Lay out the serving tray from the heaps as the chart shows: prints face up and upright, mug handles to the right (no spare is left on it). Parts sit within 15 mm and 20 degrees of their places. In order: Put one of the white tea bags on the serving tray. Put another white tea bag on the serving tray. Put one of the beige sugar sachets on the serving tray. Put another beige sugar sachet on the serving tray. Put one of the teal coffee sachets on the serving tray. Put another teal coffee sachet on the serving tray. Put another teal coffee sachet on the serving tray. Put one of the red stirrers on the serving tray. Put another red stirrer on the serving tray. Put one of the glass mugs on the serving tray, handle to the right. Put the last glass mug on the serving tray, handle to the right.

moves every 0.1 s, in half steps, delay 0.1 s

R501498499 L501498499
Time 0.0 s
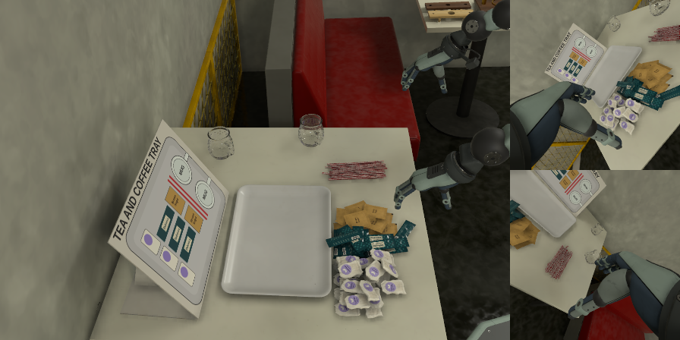C542 R598701541500600500404500526081t513490603i518589604m503589605r489590602e688655548 L577708444500600500596500474080t513510603i518411604m503411605r489410602e637643381

R501496499 L501496499
R503488497e497490500 L501488499e499490501
R503476497e497478500 L503478497e497478500
R503466497e497466500 L503468497e497466500
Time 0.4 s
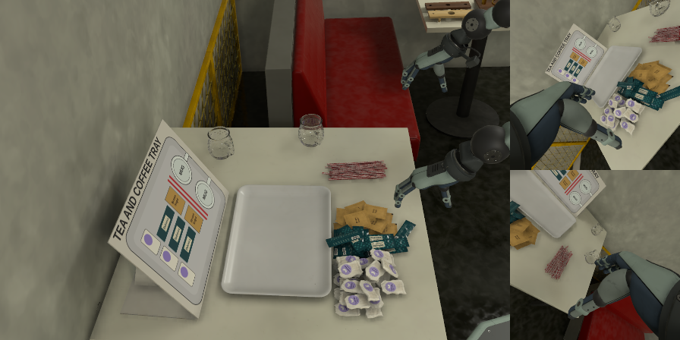C542 R598699540500600500404500526081t513490603i518589604m503589605r489590602e688654547 L577706444500600500596500474080t513510603i518411604m503411605r489410602e637642381

R501458499e497460500 L503458497e499460501
R501450499e497456497 L501450499e500458503
R501450499e499456496 L501448499e501458501
R501452499e499456496 L501452499e501460501
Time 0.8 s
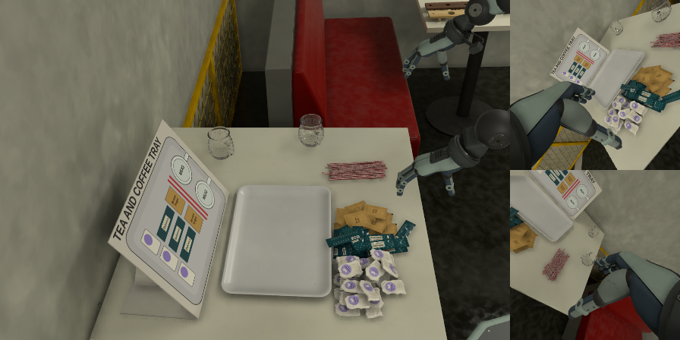C542 R598689541500600500404500526081t513490603i518589604m503589605r489590602e688645547 L577696444500600500596500474080t513510603i518411604m503411605r489410602e637634381

R503458497e497460500 L503460497e499460501
R503460497e497460500 L503462497e497460500
R501458499e497460500 L501458499e497460500
R501456499e497458500 L501456499e499460501
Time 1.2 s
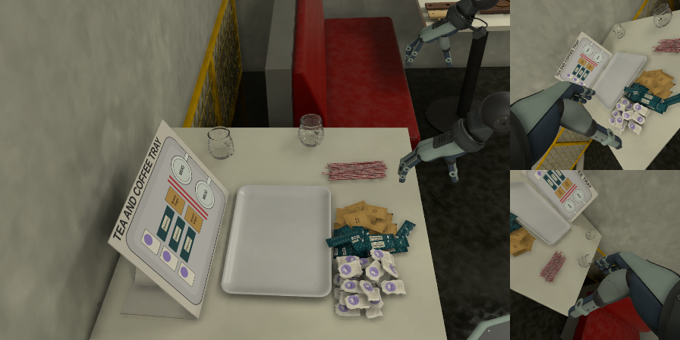C542 R598680541500600500404500526081t513490603i518589604m503589605r489590602e688636547 L577687444500600500596500474080t513510603i518411604m503411605r489410602e637625381

R503460497e497460500 L501460499e499460501
R503458497e497460500 L503458497e499460501
R501460499e497460500 L503460497e497460500
R501460499e497460500 L501458499e497460500
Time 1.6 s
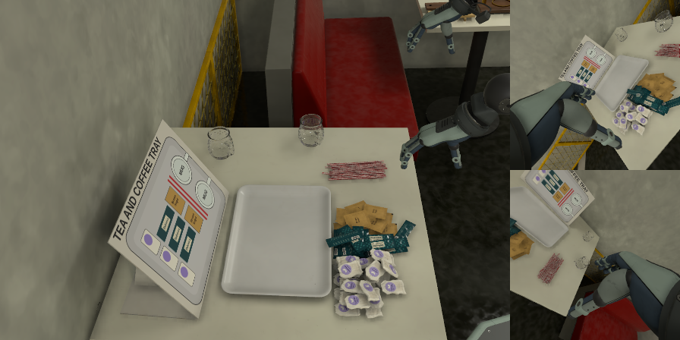C542 R598671541500600500404500526081t513490603i518589604m503589605r489590602e688627547 L577678444500600500596500474080t513510603i518411604m503411605r489410602e637616381

R503458497e497460500 L501460499e497460503
R503458497e497460500 L501458499e499460501
R503460497e497460500 L503460497e497460500
R501458499e497460500 L503460497e497460500
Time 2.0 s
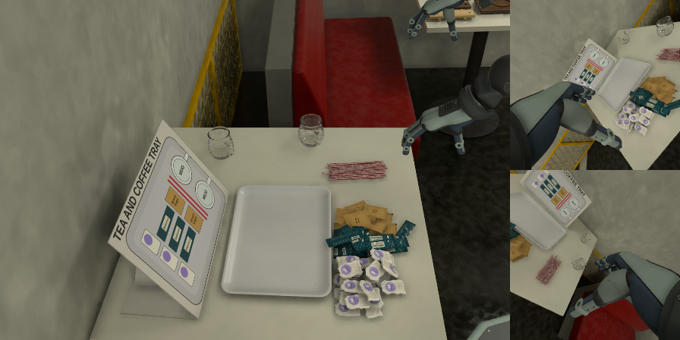C542 R598662541500600500404500526081t513490603i518589604m503589605r489590602e688618547 L577669445500600500596500474080t513510603i518411604m503411605r489410602e637607381

R501456499e496458498 L502458496e499460501
R503458497e496458498 L500458497e499460501
R503458497e497460500 L501458499e497460503
R503462497e496460501 L503464497e496460501
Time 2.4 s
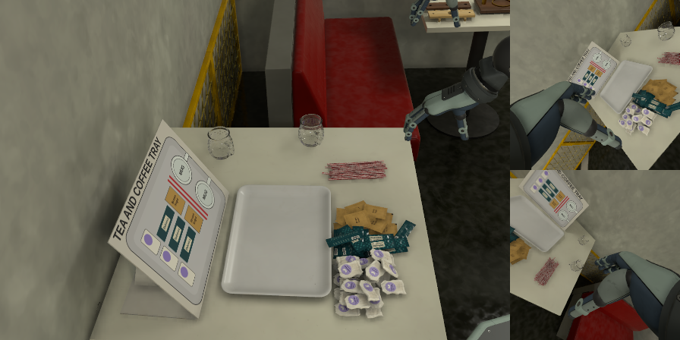C542 R598653541500600500404500526081t513490603i518589604m503589605r489590602e688609547 L577660444500600500596500474080t513510603i518411604m503411605r489410602e637598381

R501472499e496464504 L503472497e492464500
R501484499e497478503 L501484499e493478501
L501494499
hold
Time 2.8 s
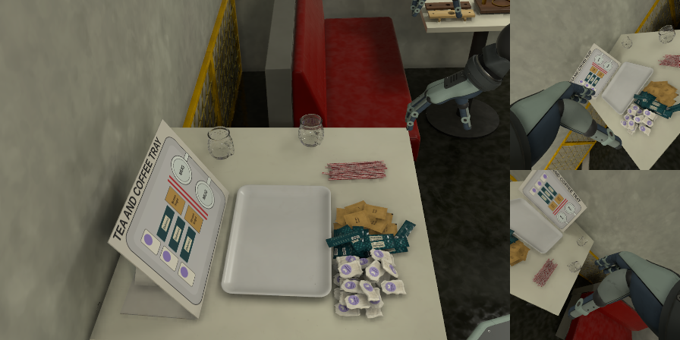C542 R598648541500600500404500526081t513490603i518589604m503589605r489590602e688602548 L577655444500600500597500474080t513510603i518411604m503411605r489410602e637590381

hold
hold
hold
B501500501
B505498508
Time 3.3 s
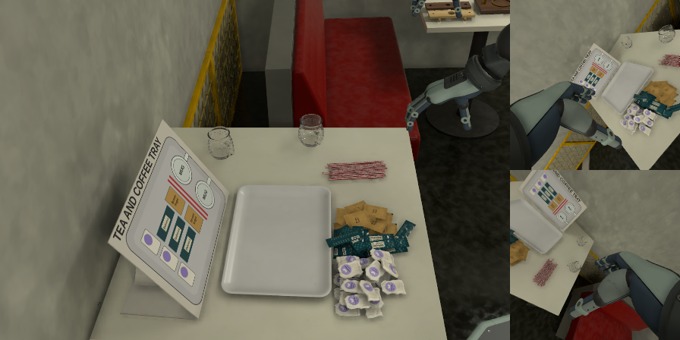C542 R598648541500600500404500526081t513490603i518589604m503589605r489590602e688602547 L577655444500600500596500474080t513510603i518411604m503411605r489410602e637590381

B511496520
L497500500 B519494532
R494502500 B526493543
B532491553
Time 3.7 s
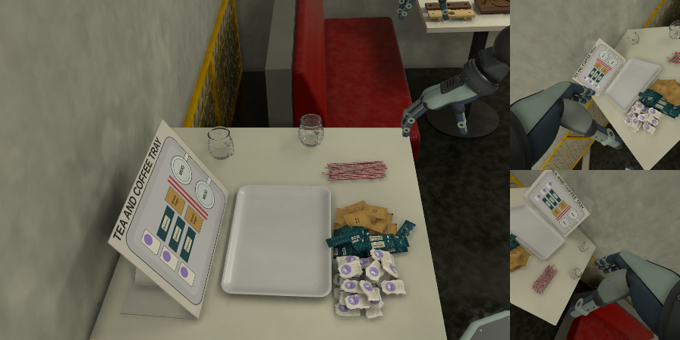C542 R587648536500600500402500519081t513490603i518589604m503589605r489590602e678602549 L572655439500600500598500481080t513510603i518411604m503411605r489410602e636590380

B536490561
B540489568
B544489573
B545489575
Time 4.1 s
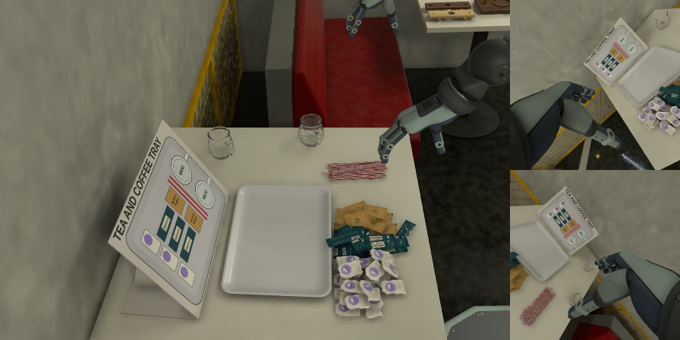C542 R555648522500600500400500500081t513490603i518589604m503589605r489590602e645602552 L559655423500600500600500500080t513510603i518411604m503411605r489410602e634590378

B546489576
B544489574
B542489571
B539489566
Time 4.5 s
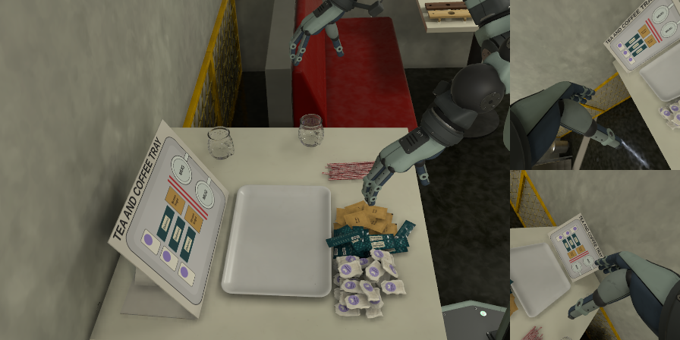C542 R522649496501600500403500477081t513490603i518589604m503589605r489590602e603602546 L548655401500600500597500523080t513510603i518411604m503411605r489410602e632590374

B535490558
B529492549
B523494539
B516495527
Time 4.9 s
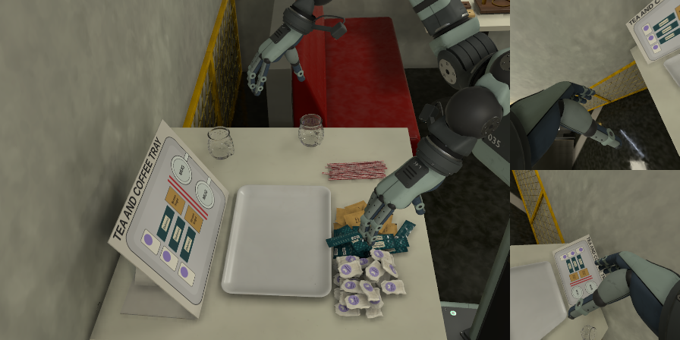C542 R502648473500600500408500461081t513490603i518589604m503589605r489590602e572602535 L544655384500600500592500539080t513510603i518411604m503411605r489410602e632590371

B509497515
hold
hold
hold
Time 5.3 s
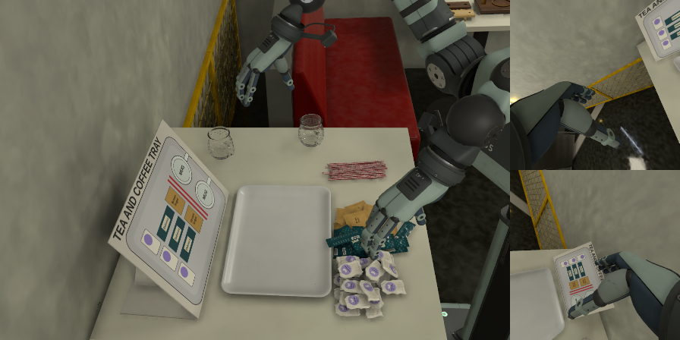C542 R498648467500600500409500458081t513490603i518589604m503589605r489590602e563602530 L544655379500600500591500542080t513510603i518411604m503411605r489410602e632590370

hold
hold
hold
Ri499500500m500496500r500499500
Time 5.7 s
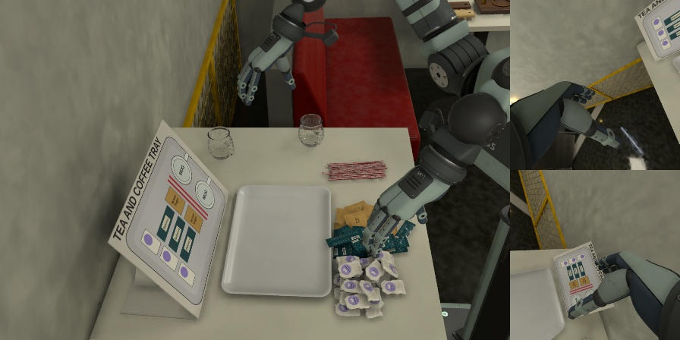C542 R499648467500600500409500458081t513490603i518589604m503589605r489590602e563602530 L544655379500600500591500542080t513510603i518411604m503411605r489410602e631590370

Ri498500500m500476497r500485501
Ri496500500m501455480r501459492
Ri496500500m501454466r502446467
Rm501470461r502460457
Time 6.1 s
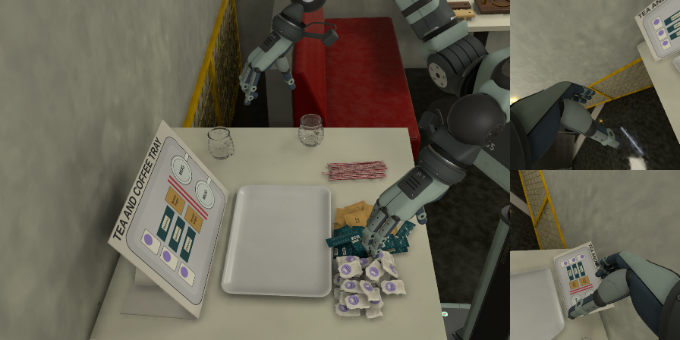C542 R499648467500600500409500458070t513490603i515589604m504556596r490563601e563602530 L544655380500600500591500542080t513510603i518411604m503411605r489410602e631590370

Rr502482464
Rr501497483
Rr500499494
R506498500t500501500i500498500r500500496
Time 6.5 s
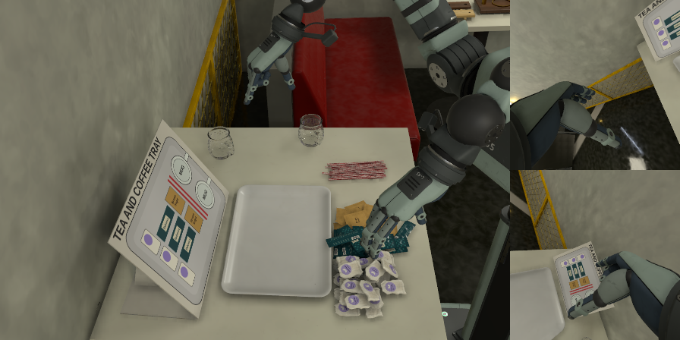C542 R498648467500600500409500458060t513489603i513588604m505537563r492533559e563602530 L544655379500600500591500542080t513510603i518411604m503411605r489410602e631590370

R513510496501492501500t500504501i500495501e490512507
R520526492501484501500t500508501i500492498r500501498e480526516
R529544487503476503500t500509498i500492493e473538523
R536556483506468503500t500511492i500492489e467548526
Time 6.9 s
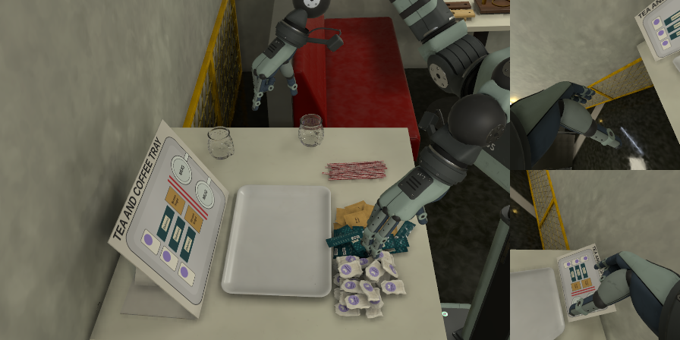C542 R501652465499600501413500451050t513495604i513579606m505536563r492534556e561605532 L544655379500600500591500542080t513510603i518411604m503411605r489410602e631590370

R539564483506464503500t500511488i500493487e467552526
R540566484506464503500t500509489i500497494e477544522
R541564483504464504500t500504494i500497495e484534518
R543566481504464504500t500501499i500499500m501500499e486530511 L506498500
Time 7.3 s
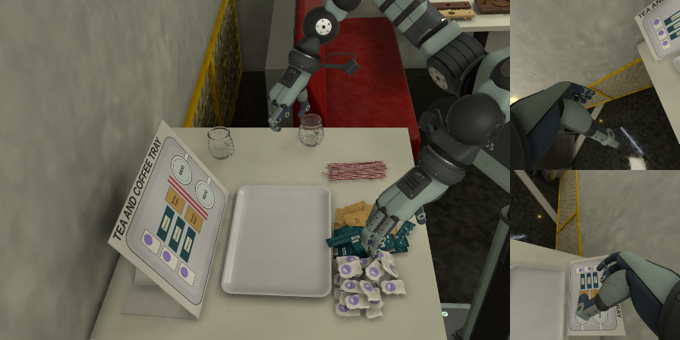C542 R509667462496600505429501429033t513508593i513571593m505536563r492534556e555615538 L544655380500600500591500542080t513510603i518411604m503411605r489410602e631590370

R544566480506462503500i500499499r500500499e484528507
R542564480506462503500t500501499
R540564481506464503500t499501498
R541564483504464502500
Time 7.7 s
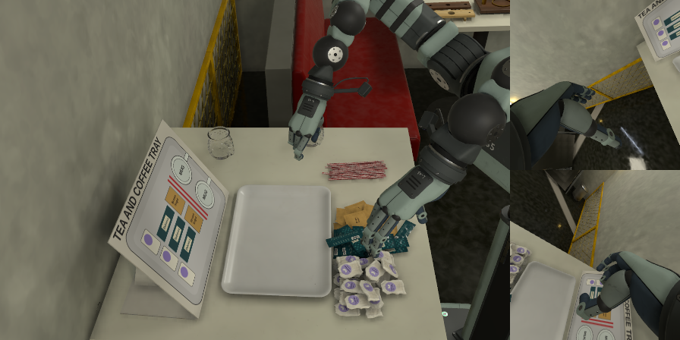C542 R517681458491599507452502412032t513509592i513570592m506536562r492534555e552621540 L544655380500600500591500542080t513510603i518411604m503411605r489410602e631590370

R543564481504464502500t500500499r500500501
R543564481504464504500
R542564480504464504500
R540564481506464503500
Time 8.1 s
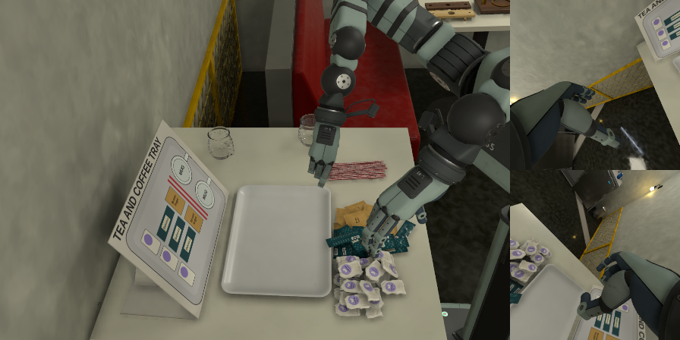C542 R526696454487599508477505403031t513509591i513570592m506536562r492534556e548625539 L544655380500600500591500542080t513510603i518411604m503411605r489410602e631590370

R540564481506462503500
R541566483506462503500
R541566485506464503500
R541568485504464504500
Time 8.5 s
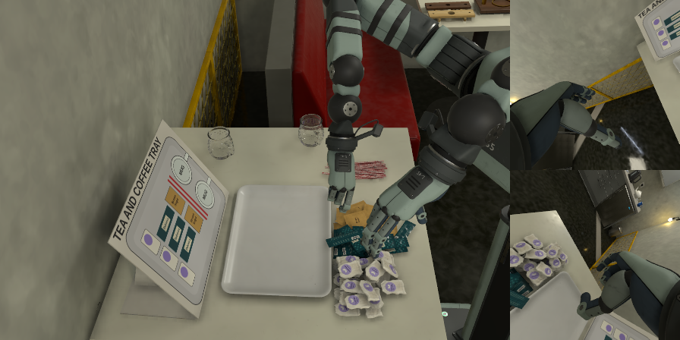C542 R534710449483598508505510401031t513509591i513570592m506536562r492534556e542628532 L544655380500600500591500542080t513510603i518411604m503411605r489410602e631590370

R540566484504464504500
R541566483506464503500
R541564483506464503500
R541564483504464504500
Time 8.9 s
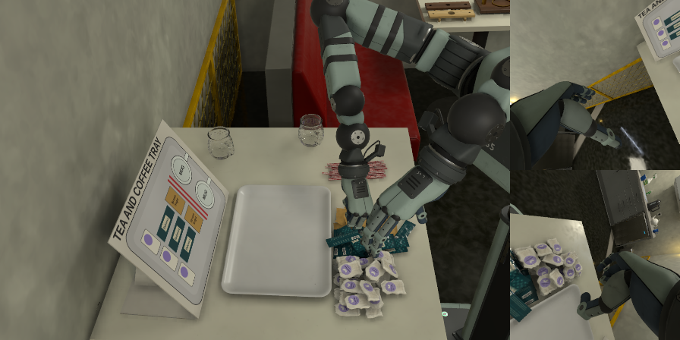C542 R542725446478597507532514406031t513509591i513570592m506536562r492534556e535633522 L544655380500600500591500542080t513510603i518411604m503411605r489410602e631590370

R540564484504464504500
R541566485506462503500
R539566485506464503500
R534564487504466502500e486548442
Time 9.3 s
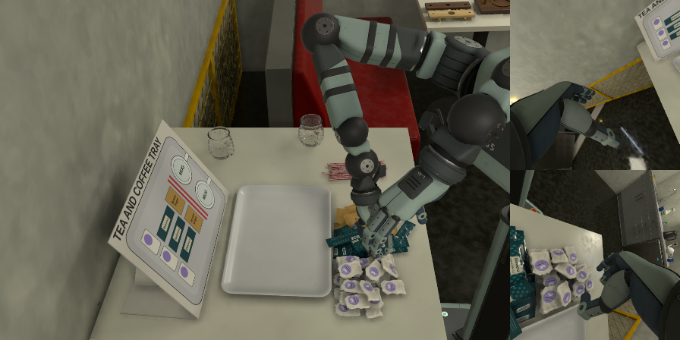C542 R550740442474596504556519420031t513509591i513570592m506536562r492534556e529640509 L544655380500600500591500542080t513510603i518411604m503411605r489410602e631590370

R526558489503476503500e490550460
R516552493501488501500e494544470
R509546497
R506536500
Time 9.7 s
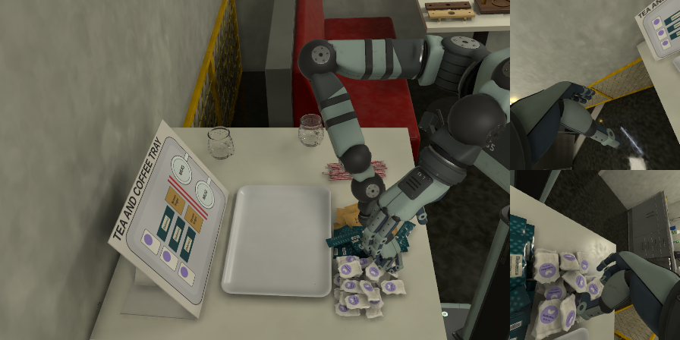C542 R555753440472596502567521429031t513509591i513570592m506536562r492534556e527650499 L544655379500600500591500542080t513510603i518411604m503411605r489410602e631590370

R503520500
R501506501
R501500501
hold
hold
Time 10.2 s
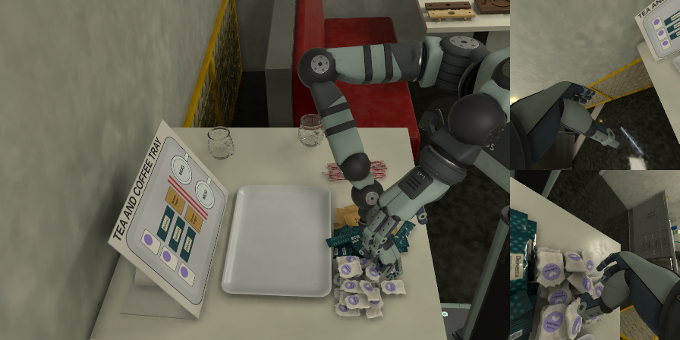C542 R555757440472596502567521429031t513509591i513570592m506536562r492534556e526654497 L544655379500600500591500542080t513510603i518411604m503411605r489410602e631590370

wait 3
R503498500
hold
R501498501
R501498501
R501504501497500500500
R500512500496502498500
R499518501496504498500
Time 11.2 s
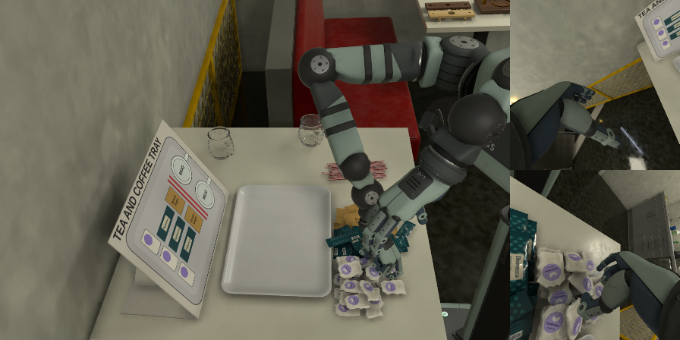C542 R555757440473596501567520429031t513509591i513570592m506536562r492534556e526655498 L544655379500600500591500542080t513510603i518411604m503411605r489410602e631590370

R499520501
R497518500
R500516500
R500510500
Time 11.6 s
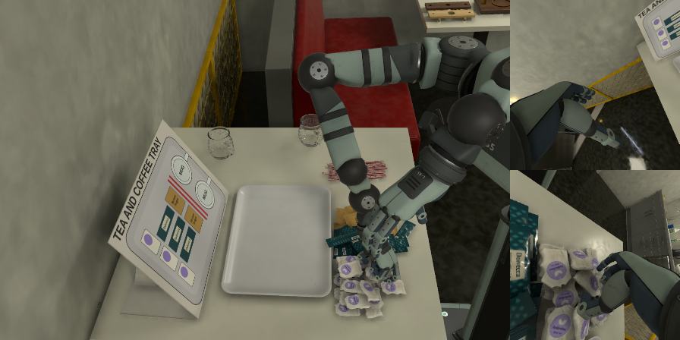C542 R554761440473596500566519428031t513509591i513570592m506536562r492534556e526658498 L544655380500600500591500542080t513510603i518411604m503411605r489410602e631590370

R500504500
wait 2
Rt500503499i500497499
Rt500507499i500494499
Rt501510500i501491500
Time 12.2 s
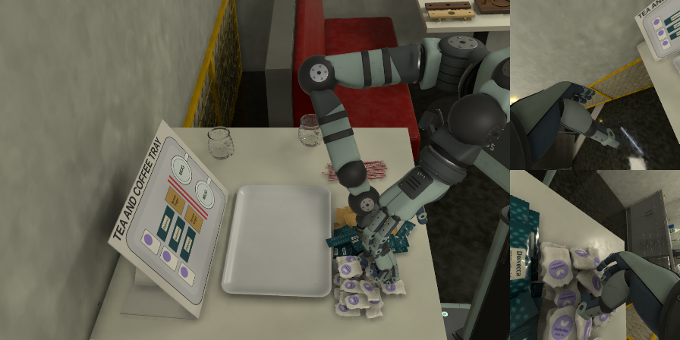C542 R554763440473596500566519428031t513509591i513569592m506536562r492534556e526660498 L544655380500600500591500542080t513510603i518411604m503411605r489410602e631590370

Rt501511500i501490500
Rt501509500i501489500
Rt501506500i501488500
Rt501504500i501490500
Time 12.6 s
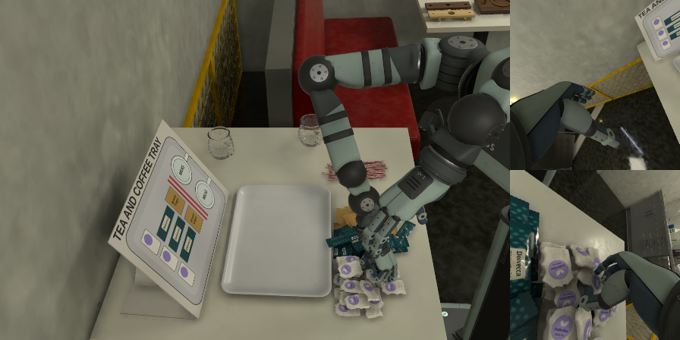C542 R554763440473596500566519428014t514521591i514558592m506536562r492534556e526659498 L544655379500600500591500542080t513510603i518411604m503411605r489410602e631590370

Rt501504500i501495500
Rt500506500i500496500
Rt499501500i500498499r500500499
Rt499496499i500497499
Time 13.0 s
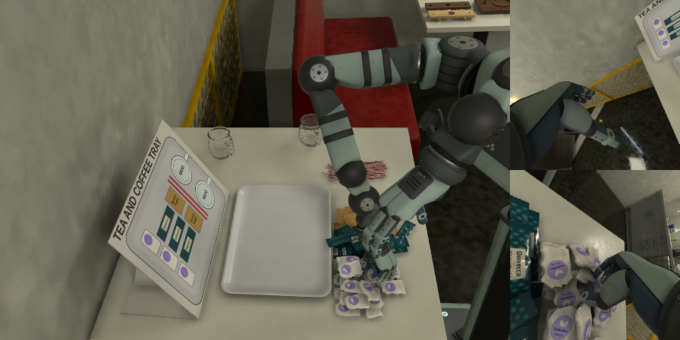C542 R554762440473596500566519428004t515526591i515550592m506536562r492534556e526659498 L544655379500600500591500542080t513510603i518411604m503411605r489410602e631590370

Rt500496499i501497499m500500499
Rr500500499
Ri500498500
hold
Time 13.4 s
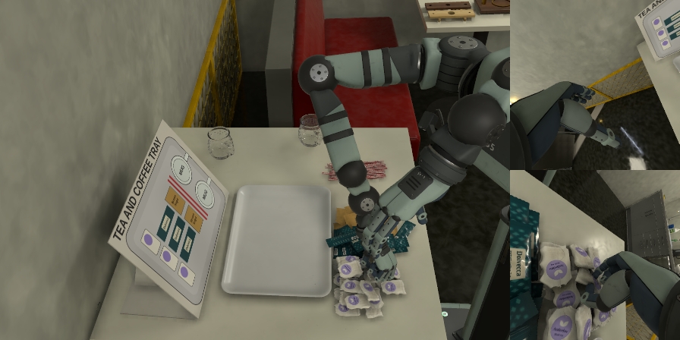C542 R554763440473596500566519428005t514523590i516547591m506536561r492534555e526659498 L544655379500600500591500542080t513510603i518411604m503411605r489410602e631590370

R504492502
R506482500
R506476500
R506472500
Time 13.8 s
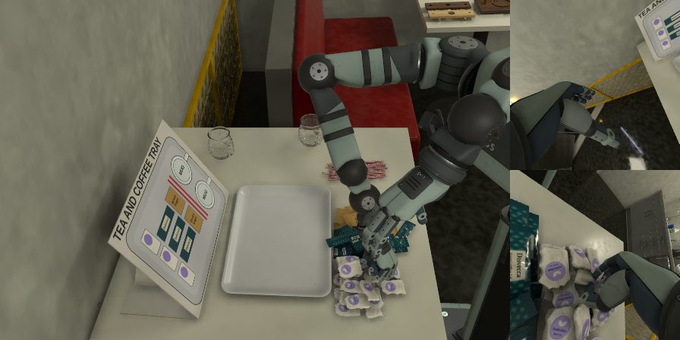C542 R554761440473596500566519428005t514523590i516546592m506536561r492534554e526658498 L544655379500600500591500542080t513510603i518411604m503411605r489410602e631590370

R504462502
R503454500e501468513
R501460499
R500472500
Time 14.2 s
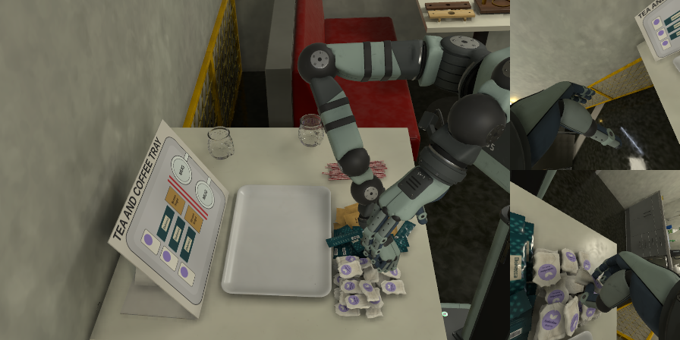C542 R555753439473596500566519428005t514523590i516546592m506536561r492534554e526652500 L544655379500600500591500542080t513510603i518411604m503411605r489410602e631590370

R501484501
hold
hold
hold
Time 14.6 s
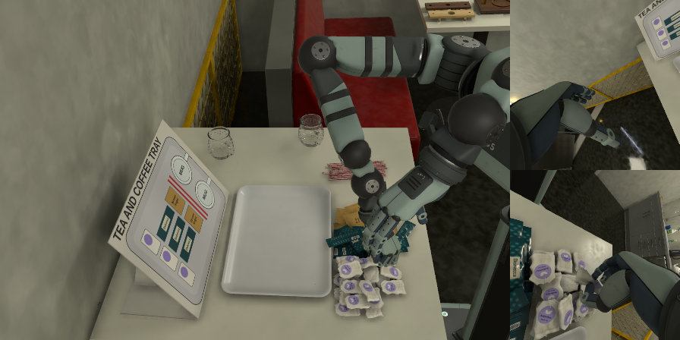C542 R555749440473596500566519428005t514523590i516546592m506536561r492534554e527649501 L544655379500600500591500542080t513510603i518411604m503411605r489410602e631590370

hold
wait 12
R486500500499506499500
R466502502496514496500
R445504506495522491500
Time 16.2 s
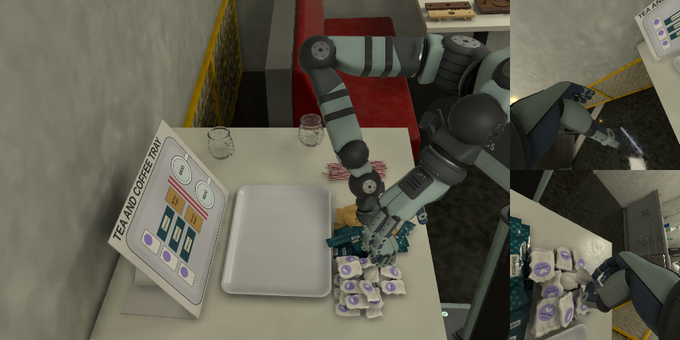C542 R552749439474597500564517425005t514523590i516546592m506536561r492534554e527649502 L544655379500600500591500542080t513510603i518411604m503411605r489410602e631590370

R429508507493528490500
R419510505493532490500
R418508504492534488500e505518534
R419506505492534488500e505520531
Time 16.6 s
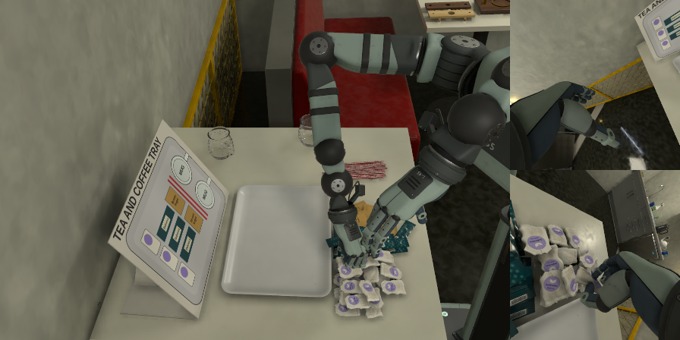C542 R537751441482598500547509412005t514523590i516546592m506536561r492534554e528651510 L544655380500600500591500542080t513510603i518411604m503411605r489410602e631590370

R422506505492534488500e505524523
R421506504492534491500e502522517
R421508504493534490500e500524506
R419508502492534488500e501524501
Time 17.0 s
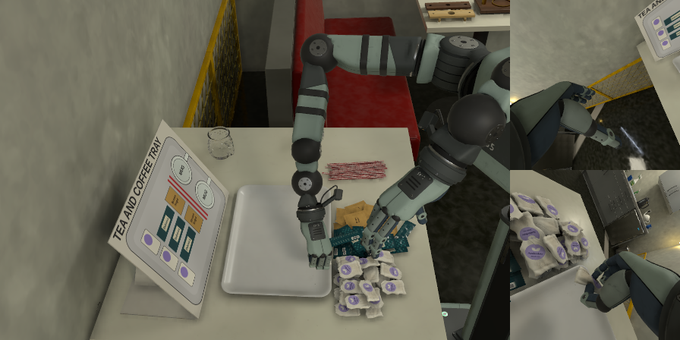C542 R519753442490599498524500403005t514523590i516546592m506536561r492534554e529656516 L544655380500600500591500542080t513510603i518411604m503411605r489410602e631590370

R421508504490534490500e499526496
R428512505493532490500e499532493
R436516503493530490500
R453526503494522494500
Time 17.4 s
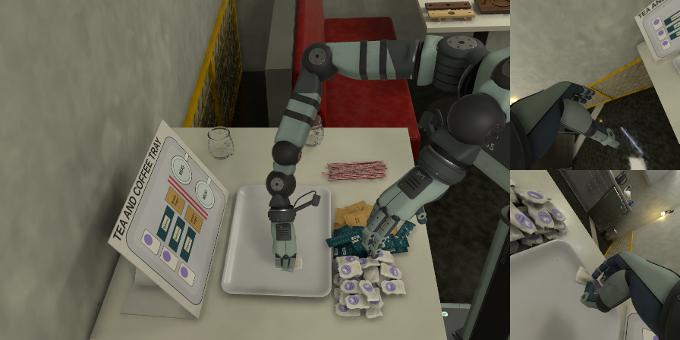C542 R502756443498600493499493400005t514523590i516546592m506536561r492534554e529661516 L544655380500600500591500542080t513510603i518411604m503411605r489410602e631590370

R469534502497510497500
R486540502500504500500
R497540500
R503534500
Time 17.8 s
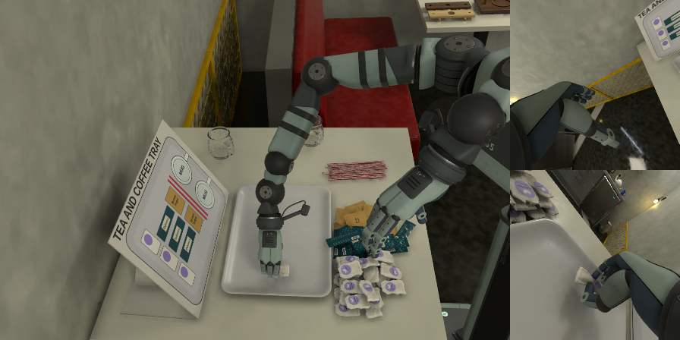C542 R496764443500600492490492401005t514523590i516546591m506536561r492534554e529668512 L544655380500600500591500542080t513510603i518411604m503411605r489410602e631590370

R503524500
R503512500
hold
hold
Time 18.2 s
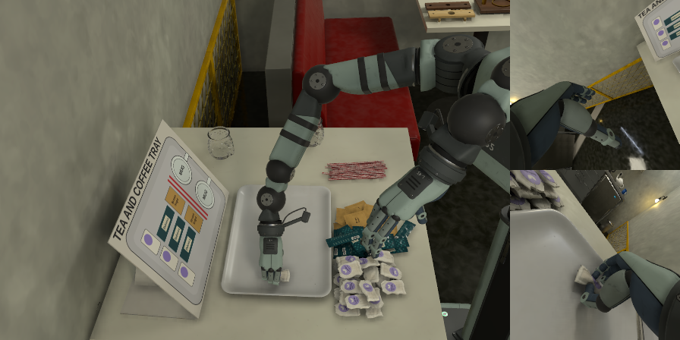C542 R496769443499600492491492401005t514523590i516546591m506536561r492534554e529673510 L544655380500600500591500542080t513510603i518411604m503411605r489410602e631590370

hold
hold
Ri500501500
Rt500497501i499506501
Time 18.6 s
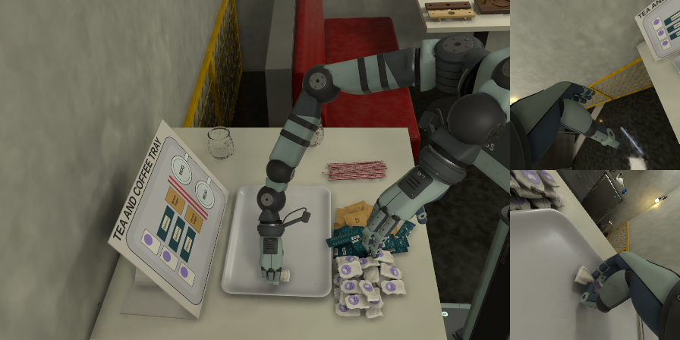C542 R496769443499600492491492401005t514523590i516546591m506536561r492534554e529673510 L544655380500600500591500542080t513510603i518411604m503411605r489410602e631590370

Rt499493501i498514500m499500501r500500501
Rt499492502i498516500
Rt499494500
hold
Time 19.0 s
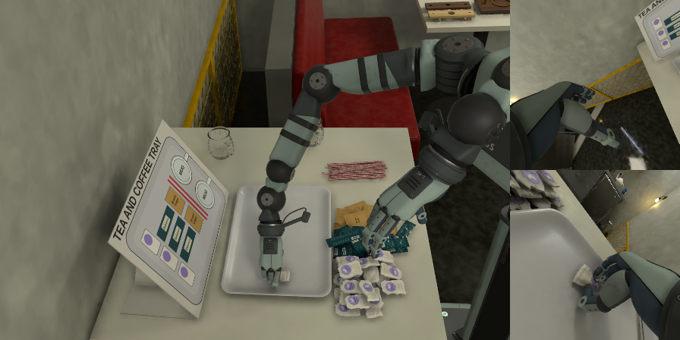C542 R496769443499600492491492401019t514517591i514560592m505536562r492534555e529673510 L544655380500600500591500542080t513510603i518411604m503411605r489410602e631590370

hold
Ri500501500
R503492500
R501478499
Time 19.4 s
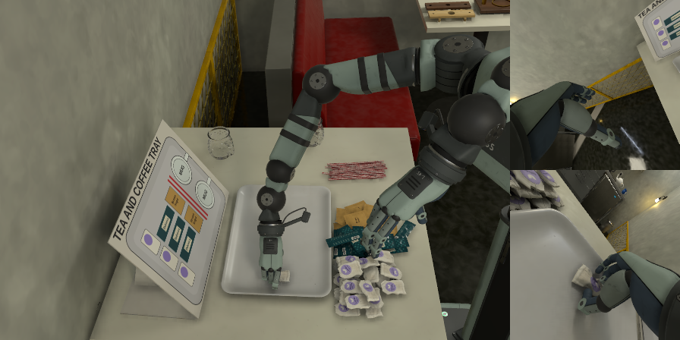C542 R496768443499600492491492401022t513515591i513563592m505536562r492534555e529673510 L544655380500600500591500542080t513510603i518411604m503411605r489410602e631590370

R504460499t500497500i500503500
R513444496500502500500t499494501i499506500
R524444494499508501500
R537460490498520504500
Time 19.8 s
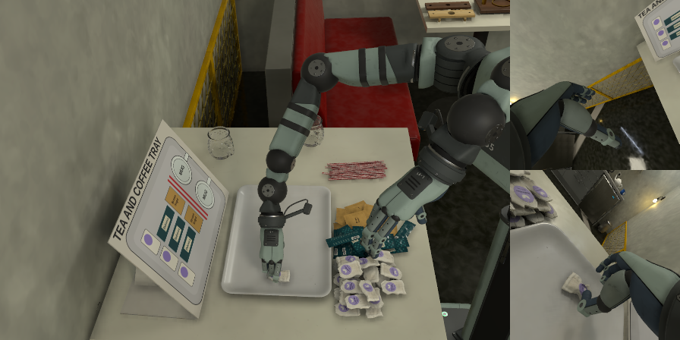C542 R497759443499600492489492401028t513511591i513567592m505536562r492534555e529667513 L544655380500600500591500542080t513510603i518411604m503411605r489410602e631590370

R550476489497530506500e509494536
R557486487496534507500e511510531
R561490486496536507500
R561490483497534508500
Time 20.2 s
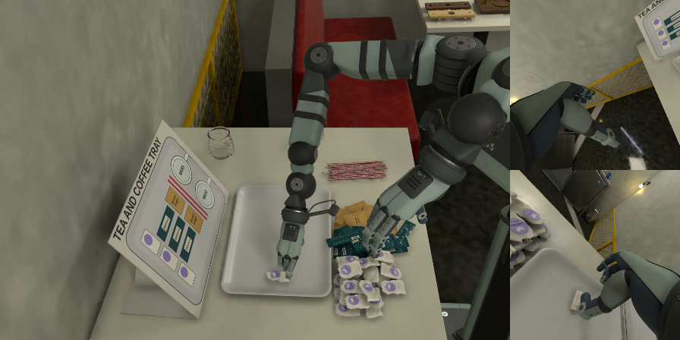C542 R508755440492599490468488406031t512509592i513569592m505536562r492534555e531664521 L544655380500600500591500542080t513510603i518411604m503411605r489410602e631590370

R563492482498534507500
R563492482497534506500
R561492483497534508500
R561490483497536508500
